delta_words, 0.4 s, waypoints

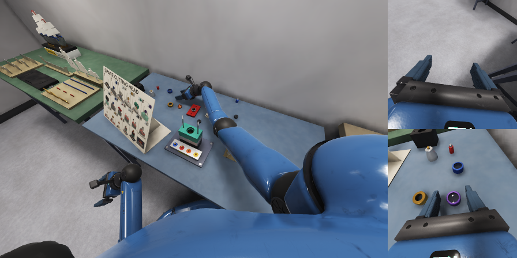R -98 585 730, -74 54 39, 47 0 88, 61. L -424 644 121, -80 57 -19, -24 0 97, 94. Base. Camera 1396, 0 80 60, 100 0 0

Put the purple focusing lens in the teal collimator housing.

R down 4 tipaway 0 close 48 L down 1 near 1 tipaway 0 B500500500
